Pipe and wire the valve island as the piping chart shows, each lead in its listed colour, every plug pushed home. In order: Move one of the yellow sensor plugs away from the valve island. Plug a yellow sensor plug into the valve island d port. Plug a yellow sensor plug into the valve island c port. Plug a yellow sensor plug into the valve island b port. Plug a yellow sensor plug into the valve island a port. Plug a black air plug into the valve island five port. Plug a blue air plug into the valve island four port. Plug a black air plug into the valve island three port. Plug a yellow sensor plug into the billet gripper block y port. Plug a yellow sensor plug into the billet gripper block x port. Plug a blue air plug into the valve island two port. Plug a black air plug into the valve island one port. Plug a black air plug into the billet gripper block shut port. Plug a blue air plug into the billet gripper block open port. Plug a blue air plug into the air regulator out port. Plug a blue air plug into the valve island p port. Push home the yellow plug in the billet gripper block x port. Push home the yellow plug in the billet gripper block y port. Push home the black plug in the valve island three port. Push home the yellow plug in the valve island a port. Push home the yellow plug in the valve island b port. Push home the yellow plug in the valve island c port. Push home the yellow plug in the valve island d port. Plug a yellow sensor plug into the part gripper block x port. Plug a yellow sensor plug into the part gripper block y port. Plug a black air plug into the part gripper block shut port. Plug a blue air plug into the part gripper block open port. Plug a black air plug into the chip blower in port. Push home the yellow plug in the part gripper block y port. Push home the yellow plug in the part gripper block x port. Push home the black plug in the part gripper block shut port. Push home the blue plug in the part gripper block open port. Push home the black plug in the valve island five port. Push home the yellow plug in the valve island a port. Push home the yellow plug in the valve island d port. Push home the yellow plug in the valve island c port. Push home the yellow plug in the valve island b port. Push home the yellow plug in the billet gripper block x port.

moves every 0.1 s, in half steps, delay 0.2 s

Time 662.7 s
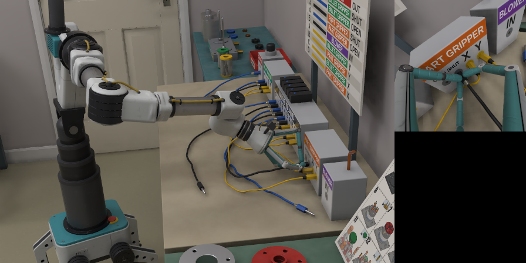C527 R573714598583549474444570456006t500498662i512506668m488506668e432645579

hold
R509498501t500506497i480490488m520490488
R511498502t500511493i474486482m526486482
R513498502i473486481m526486481
R515498503
R515498503
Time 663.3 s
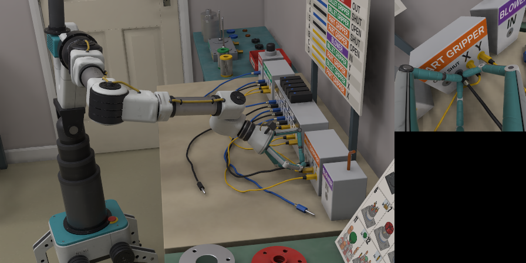C527 R573714598583549474444570456006t500498661i512506668m488506668e433645579

R515498503
hold
hold
hold
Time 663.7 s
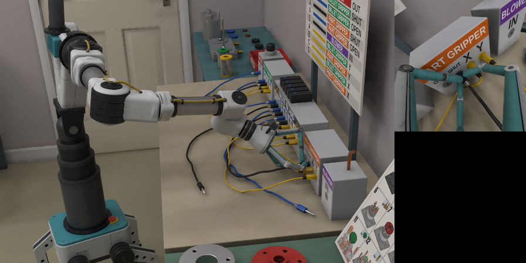C527 R574714598583550474444570456005t500500659i512506668m488506668e434645580

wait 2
R509498501
R504498501
R499498502
R494498501
R493498500
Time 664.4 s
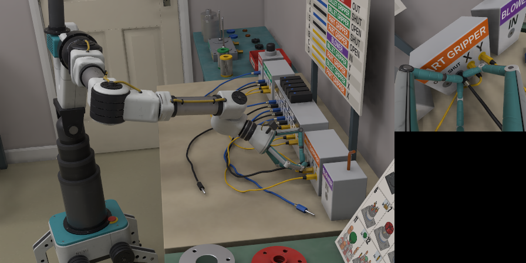C527 R574714598583550474444570455005t500500659i512506668m488506668e434645580

hold
R494498501
hold
hold
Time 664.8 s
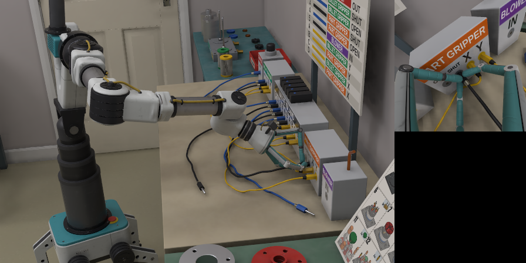C527 R574714598583549474444570455005t500499660i512505669m488505669e433645579

Rt500509496i475488482m525487482
Rt500503501i483492490m517492490
R494496501t500490506i497501497m503500497
R493496503t500485507i502504498m497504498
R485492504t500483507i503505498m496505498
R468482505t500492502i503506498m496505499
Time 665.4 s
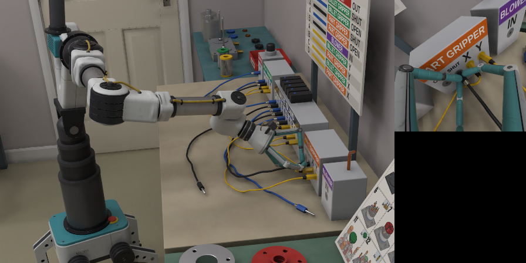C527 R573714598583550474444570456006t500497662i512504670m488505669e433645579

R448468506t500497500i502504499m495503500
R430448508t500498499i503502500m495503500
R427440509i502500501e426494482
R436444505t500499500m499500501
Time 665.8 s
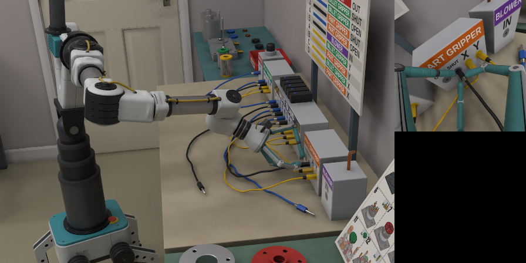C527 R569712598583549474444570456024t500482668i516510667m485510667e429644578

R456460504m501498500
hold
R492490502m501499500
hold
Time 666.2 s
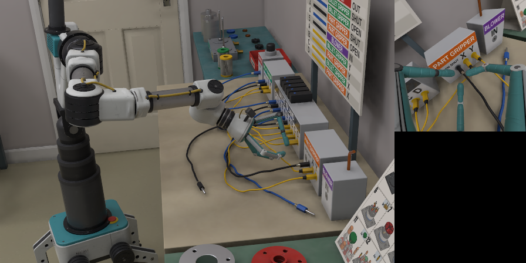C527 R558703599583549474445570456028t500480668i518510668m482511667e417643575

hold
hold
hold
R497498498502502501500t500499500i501501500m499501500
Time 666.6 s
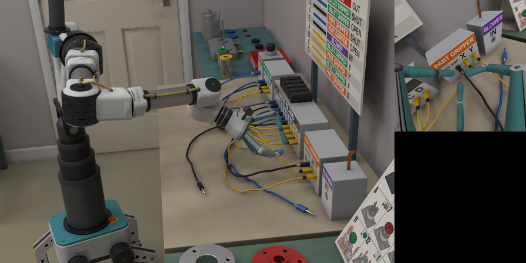C527 R557702599583549474445570456027t500480668i518510668m482510667e416643575

R497498491505506503500
R496500481508512506500
R497504472513518509500
R497506462517524511500
R497506455520530513500
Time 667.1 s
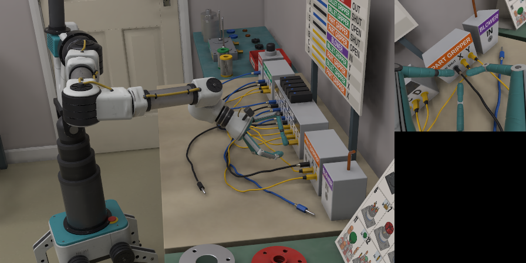C527 R557703596581552472441570460030t500479668i519511668m482511667e416642575

R496506452522532514500
R493508452522532514500
R493508452522532514500
R493508452523532513500
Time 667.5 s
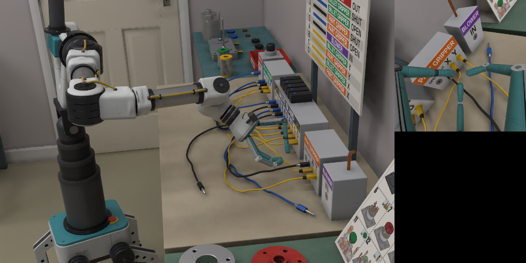C527 R556706588571562466430569480030t500479668i519511668m481511667e419642576

R496506452524532511500
R496506452525530509500
R495506451526530508500
R493506450526532508500
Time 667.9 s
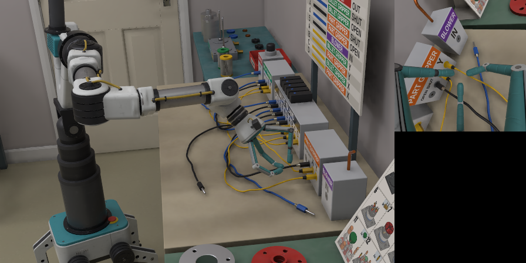C527 R555708579559572463423564503030t500479668i519511668m481511667e422642576

R495508451526532508500
R495508453524532507500
R496506456523528506500
R494504462519524503500
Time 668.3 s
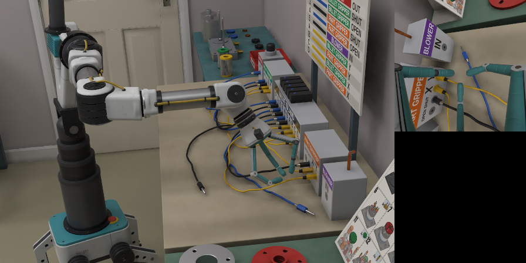C527 R553711570548580465423558528030t500479668i519511668m481511667e425643577

R496502473515518503500
R497500483509512501500
hold
hold
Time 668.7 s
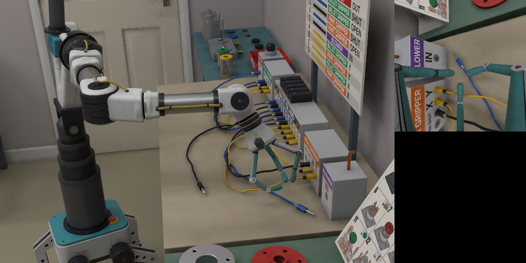C527 R553713563541585469427552545030t500479668i519511668m481511667e428643578

hold
R497498501500500500500
hold
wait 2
R502504497
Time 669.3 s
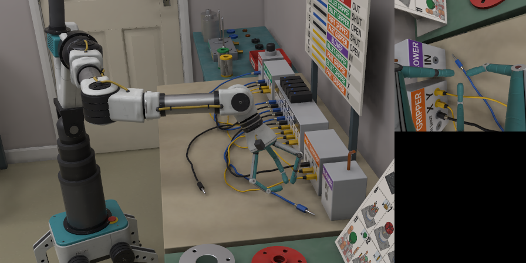C527 R553713562541586469428551546030t500479668i519511668m481511667e428643578

R510512492498502499500t500502500i498498500m502499500
R519524486498504499500t500503499i497498499m503498499
R527532482498506496500t500502500i498499500m502499500
R530536477498506496500t500503498i496498498m503498498
R530538477498506496500t500500501i500500501m500500501
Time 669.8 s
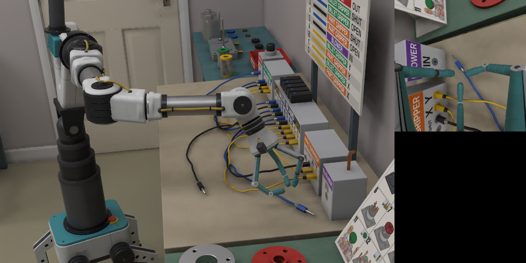C527 R554715561541586468428551547026t500481667i517510667m483510667e430643578

R525536481498504496500
R519536486t500498501i502501501
R511532491
R506528494498502499500m499500500
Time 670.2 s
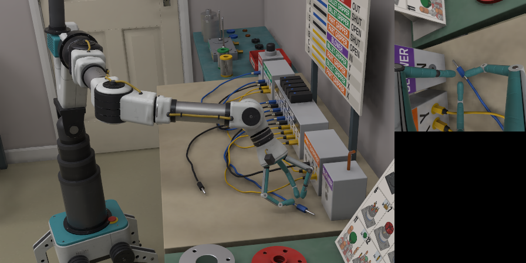C527 R560722556541585466431553549024t500482668i516509668m484509667e436644580

R501522498
R499514502
R499508502
R499508502
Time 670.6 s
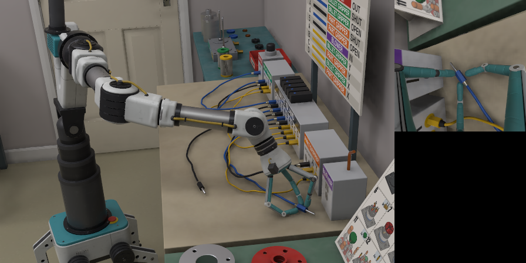C527 R562728555541584465432554549025t500481667i516509667m483509667e439645582

hold
Ri500503502m500503502
hold
Ri499504502
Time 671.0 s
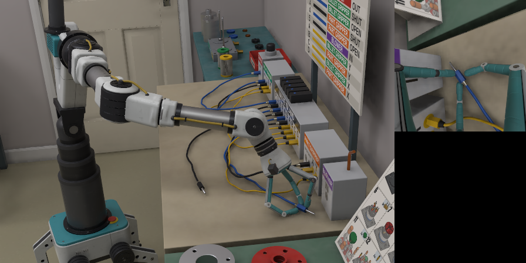C527 R562728555541584465432554549024t500481667i517507666m484507666e440645582

Rm500504502
Ri499505503
Rm500505503
R500506500498498499500i499505503
R502508501i499506503
R502508501t500503500i497502502m502502502
Rt500505500i496499501m504499501
Rt500501500i499501500m501500500
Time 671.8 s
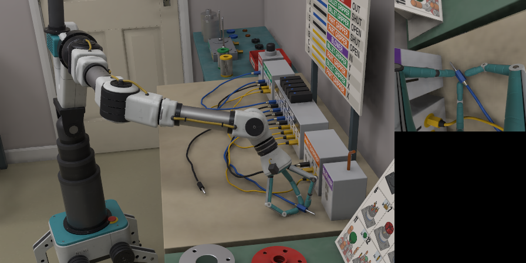C527 R562728555541584466431553549024t500481667i516509667m484509667e440645582

Rt500505497i494498497m506497497
hold
R498506499498500499500t500505498i494498498m506498498
Ri494498499m505498499
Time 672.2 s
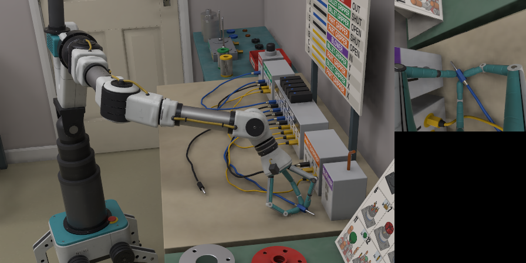C527 R562728555541585466431553549018t500484667i514506666m487507666e440645582

Rt500504499i493498498m506498498
Ri492497497
R500502500t500505498i491497497m507497497
R498498499t500506497i490496496m508497496
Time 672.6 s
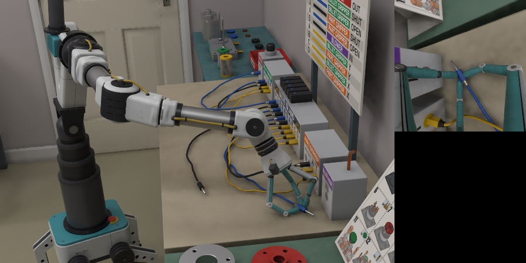C527 R562728555541584466431553549014t500487665i513506666m489505666e440645582

R498492499m509497496
R498486499t500506497i489495494m510496495
R499480502t500505498i488494494m511496495
R498474503t500505498i487493493m512495494
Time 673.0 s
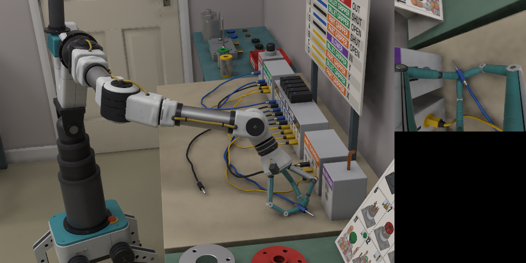C527 R562728555541584466431553548012t500490664i513507666m489505666e440645582

R498466503t500505498i486493492m512495493
R498462503t500506498i485492492m513494492
R498464503t500506498i484492491m514494492
R496472502t500507497i483491491m515494491
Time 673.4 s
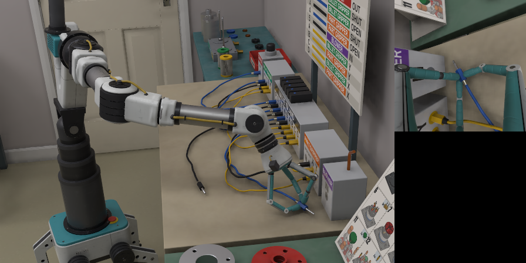C527 R562725555542584465431554548010t500492663i513506667m489504667e439645581

hold
Rt500505498i485492491m514495491
Rt500504499i486493492m513496493
Rt500503500i487493493m512497494
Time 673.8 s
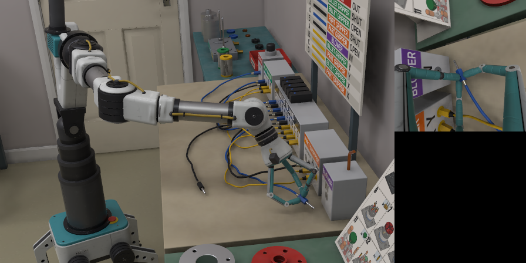C527 R562720555542584465431554548009t500493662i512507668m489503667e438644581

R496496502t500502500i488494493m511497494
Ri489494494m510498494
Rt500501500i490495494m509498494
R494496501t500500501i491495495m508499495
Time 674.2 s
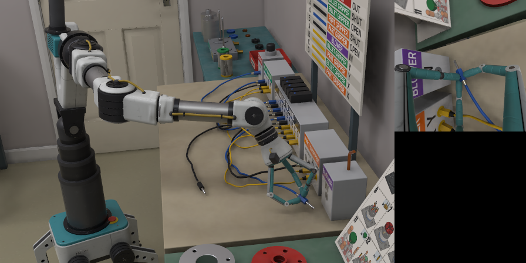C527 R562720555542584465431554548009t500493663i512507668m489503668e438644581

R490494501500504500500
R482494502500508500500i491496495e498506496
R467492502498516499500e489506495
R455490503497524498500m507499496e481504492
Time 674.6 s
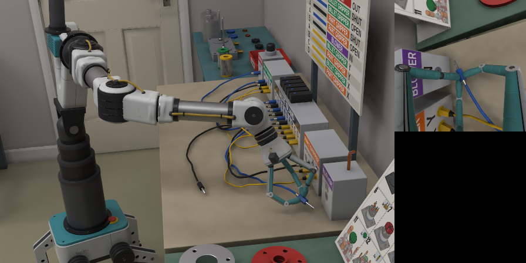C527 R562720555541584465431554549009t500492664i513506668m489503668e438644581

R440486500497532498500i492496496
R430486501497538498500i492497496
R425484500497542498500
R425484505497542498500m506499496
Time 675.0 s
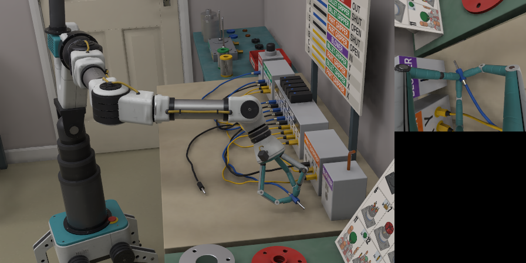C527 R555719554538583459439556556009t500492664i513506668m489503668e433644579

R420484509497540498500
R415484515497536498500
R406482526497532501500
R399480536497528501500e456500490
